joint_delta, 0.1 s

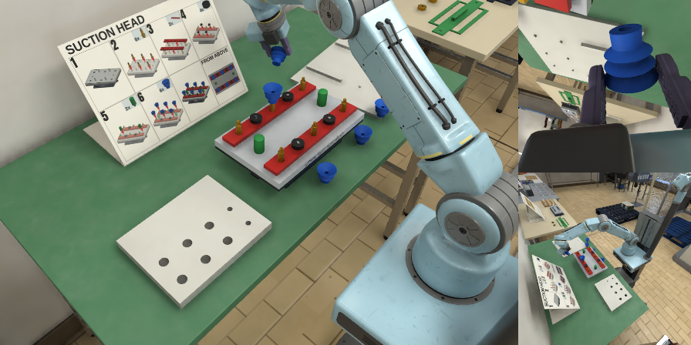R joints 5 49 -12 65 -41 87 -146, 650 -197 159, -20 -36 -91, 89 31 -32, 42. Torso joints 529. Base. Camera 31 583 769, 46 -50 -73, -74 -67 0

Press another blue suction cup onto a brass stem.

R443476453511449535571491 B500500500
